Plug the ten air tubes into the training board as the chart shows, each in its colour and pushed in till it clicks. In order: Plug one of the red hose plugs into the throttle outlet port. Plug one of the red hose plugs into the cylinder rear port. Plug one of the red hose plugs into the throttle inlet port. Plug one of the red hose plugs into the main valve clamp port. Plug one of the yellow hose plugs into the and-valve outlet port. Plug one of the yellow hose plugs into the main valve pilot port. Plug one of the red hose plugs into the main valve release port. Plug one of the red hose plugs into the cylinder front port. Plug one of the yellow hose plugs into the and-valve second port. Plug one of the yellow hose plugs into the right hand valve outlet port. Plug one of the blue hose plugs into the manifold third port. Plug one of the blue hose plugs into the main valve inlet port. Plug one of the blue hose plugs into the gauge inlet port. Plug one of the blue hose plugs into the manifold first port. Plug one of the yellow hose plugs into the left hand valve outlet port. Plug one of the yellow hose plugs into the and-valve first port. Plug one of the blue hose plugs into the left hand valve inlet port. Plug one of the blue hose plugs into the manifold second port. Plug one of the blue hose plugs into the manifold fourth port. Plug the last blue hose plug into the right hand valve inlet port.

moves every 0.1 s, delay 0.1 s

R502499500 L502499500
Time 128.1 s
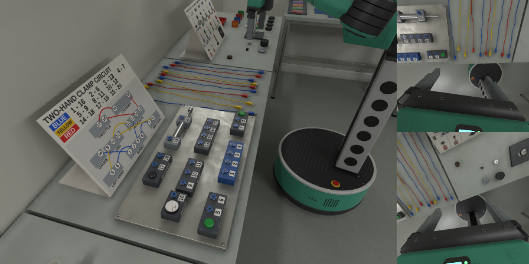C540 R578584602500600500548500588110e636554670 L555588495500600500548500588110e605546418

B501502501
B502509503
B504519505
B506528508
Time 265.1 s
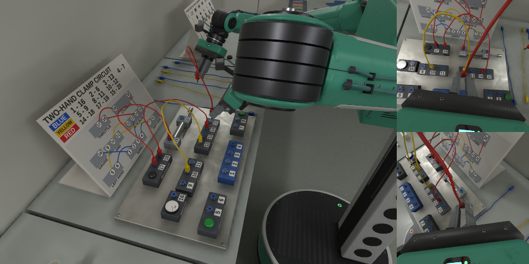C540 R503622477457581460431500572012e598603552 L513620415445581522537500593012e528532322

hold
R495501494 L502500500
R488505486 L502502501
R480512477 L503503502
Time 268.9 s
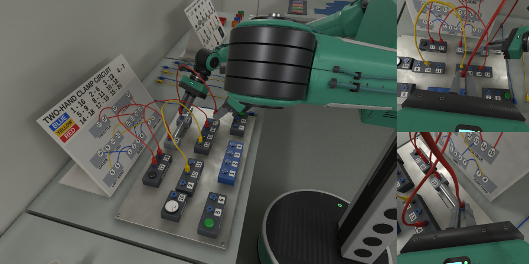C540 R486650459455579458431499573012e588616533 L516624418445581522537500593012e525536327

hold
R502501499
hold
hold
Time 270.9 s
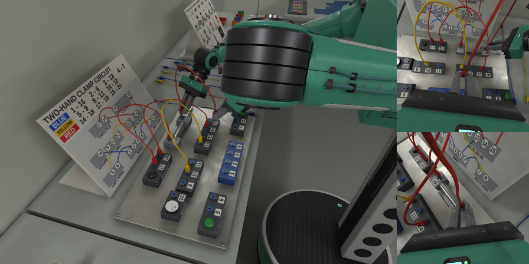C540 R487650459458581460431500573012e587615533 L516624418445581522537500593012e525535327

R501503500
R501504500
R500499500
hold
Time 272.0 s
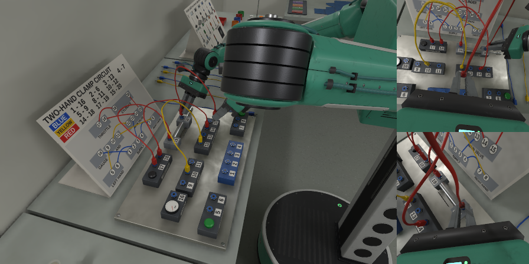C540 R487650459458582460432501573012e587615533 L516624418445581522537500593012e525535327

R501504500
R501504500
hold
R500503500
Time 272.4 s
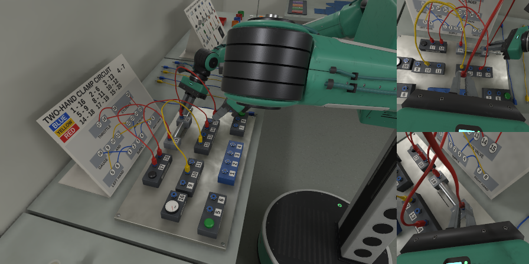C540 R487651459458581460432501573012e587616533 L516624418445581522537500593012e525536327

hold
R501502500
R501503500
hold
hold
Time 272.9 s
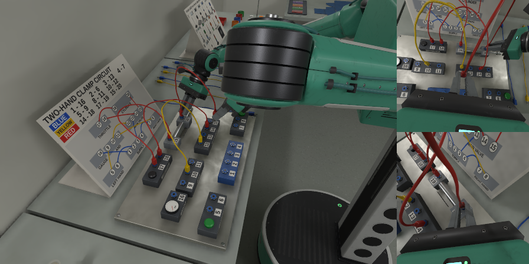C540 R487652459458581460432501573012e587616533 L516624418445581522537500593012e525536327

R500503500
R501504500
hold
R500503501
hold
R501504501
hold
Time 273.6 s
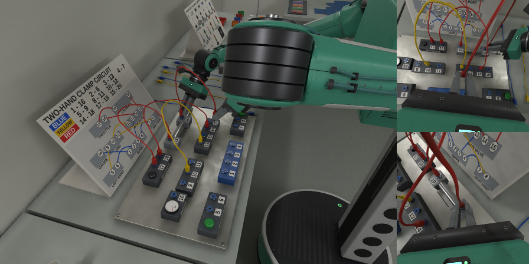C540 R487652459458581460432501573012e587616533 L516624418445581522537500593012e525536327

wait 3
R502504500500500500500
R502505500
R502506500500500500500
R501507500500500500500
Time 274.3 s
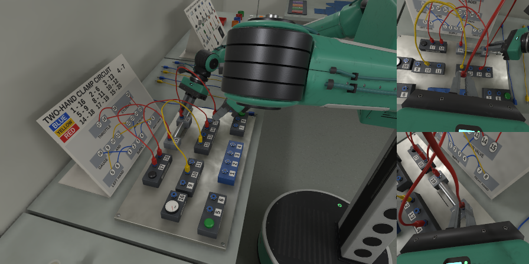C540 R487652459457581459432500573012e588617533 L516624418445581522537500593012e525536327

R501508500500500500500
R501509500500500501500
R501510500
R501508500500500500500
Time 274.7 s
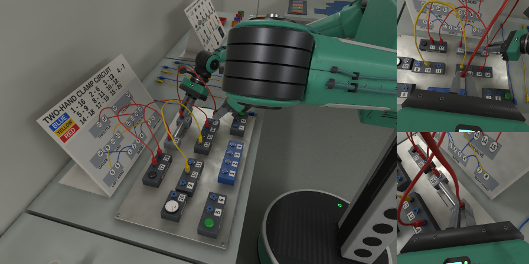C540 R487653459455579458432500573012e589618533 L516624418445581522537500593012e525536327

R501509500500500500500
R500510500499500500500
R501511500500500500500
R501511500500500500500
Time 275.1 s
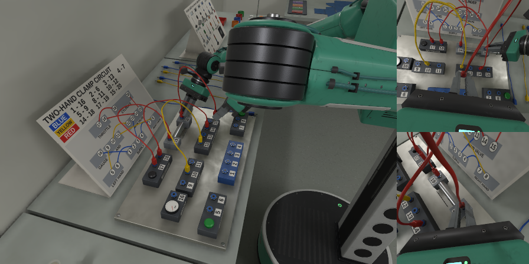C540 R487653459454578457432500573012e590618533 L516624418445581522537500593012e525536327

R501512500
hold
R501512499500501500500
R500500500500500500500
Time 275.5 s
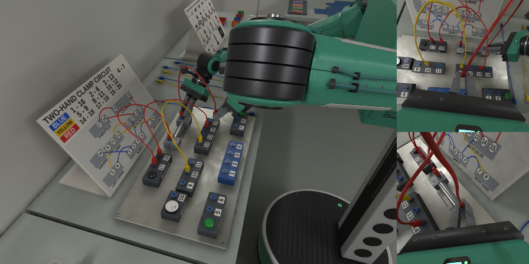C540 R487653459453577456431500573012e591619534 L516624418445581522537500593012e525536327

hold
hold
hold
hold
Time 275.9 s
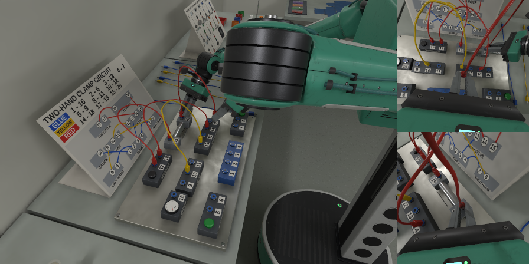C540 R487653459454577456431500573012e590619534 L516624418445581522537500593012e525536327

hold
hold
R500499500
R500498500
R500497500
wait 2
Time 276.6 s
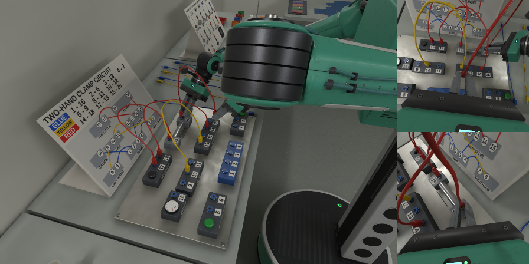C540 R487653459454577456431500573012e590619534 L516624418445581522537500593012e525535327

R500495500
R500494500
hold
hold
R500495500499500501515
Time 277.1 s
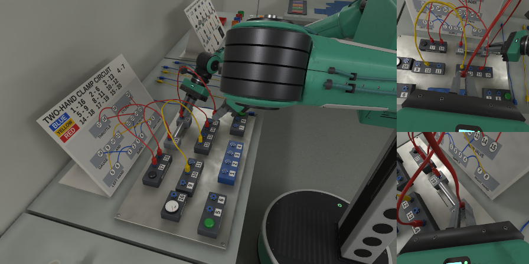C540 R487653459454578457431500573012e590618534 L516624418445581522537500593012e525535327

R500496500499500501514
hold
R502500501500500501500 L501500501
R507495505 L503500508
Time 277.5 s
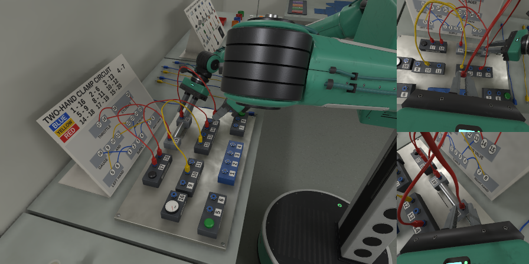C540 R487652459454577456431500573026e590618534 L516624418445581522537500593012e525535327

R513489510 L506500516500499500500
R517482519 L509501527500498500500
R519476527501499499500 L509503535500497500500e489503546
R517473531501498499500 L508507538500497500500e490505550
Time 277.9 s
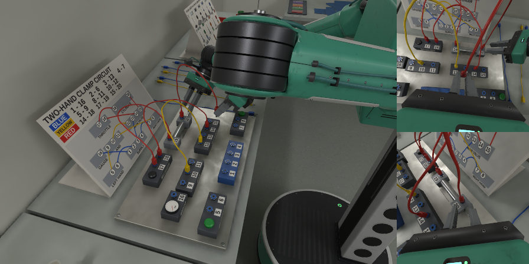C540 R492647465453577456431500573026e594617539 L518625426445581521535499594012e522536335

R515472532501498499500 L506509538500497501500e492508548
R514473531501498499500 L503512536500497500500e493513544
R513473531501497499500 L499515534500497500500e495515541
R513474532501497499500 L493520530
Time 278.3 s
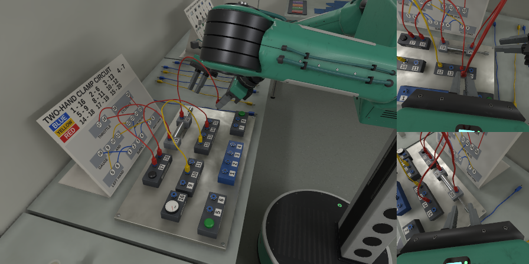C540 R498634480456578456429499570026e601609551 L519630443444581517530500595012e518541359

R513475532501498499500 L488525524
R512474534501498499500 L487528517
R512476533501497499500 L489530511e498523515
R510479528 L494527505e498519510
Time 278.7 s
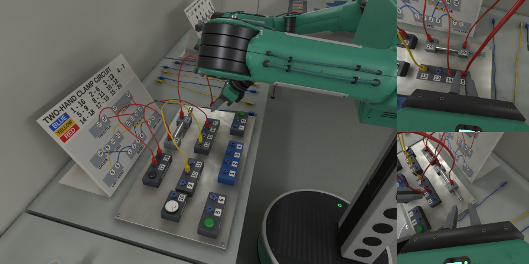C540 R503625494459580456426499568026e608603558 L514642452444581517529500596012e517550368

R507484520501499499500 L499521502e499516507
R504491509 L501512499
R502497501
L500498499500499500500
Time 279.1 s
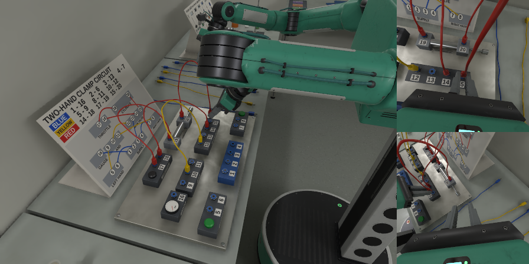C540 R505621500460580456426500567026e610600561 L514648453444581517530500596012e517554370

hold
L501499499
hold
hold
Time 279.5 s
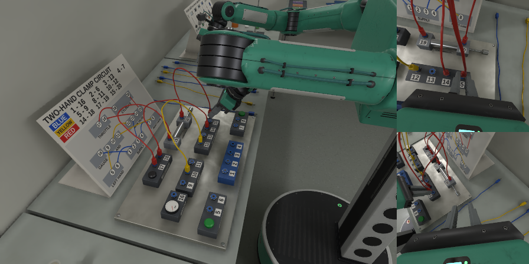C540 R505621500460580456426500567026e610600561 L514648453444581517529500596012e517554370

L500499498
R500500498
L501499498
R501499498
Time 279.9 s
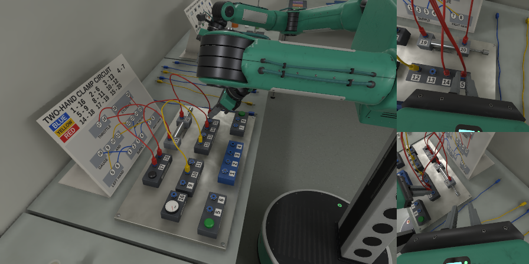C540 R505621500460580456426500567026e609600560 L514648452444581517529500596012e517554370

hold
hold
hold
hold
hold
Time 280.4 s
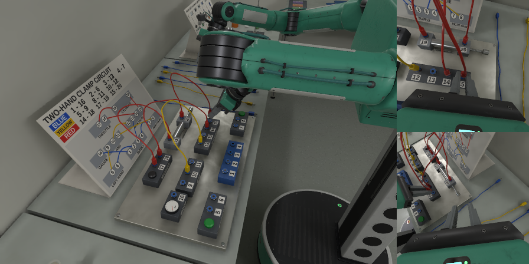C540 R505621500460580456426500567026e609600560 L514648452444581517529500596012e517554370

hold
hold
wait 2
L501500500
L501501500
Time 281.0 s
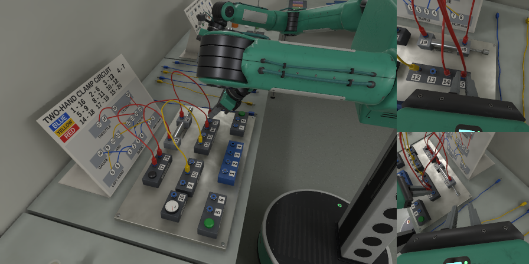C540 R505621500460580456426500567026e609600560 L514648452444581517529500596012e517554370

L501502500
L501503499
L500504499
L500504499
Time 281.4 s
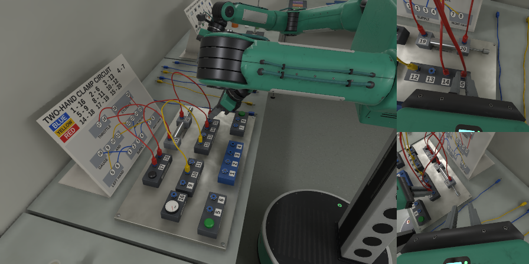C540 R505621500460580456426500567026e609600560 L514650453444581517529500596012e517555370

L501504499
L502505499
L501505499
L501506499
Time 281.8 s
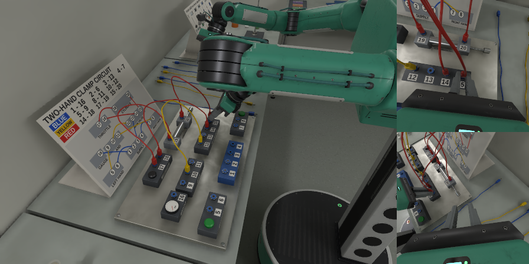C540 R505621500460580456426499567026e609600560 L514652453443581517529500596012e516557371

L501507499
L501507498
L501509498
L501510498e500505502
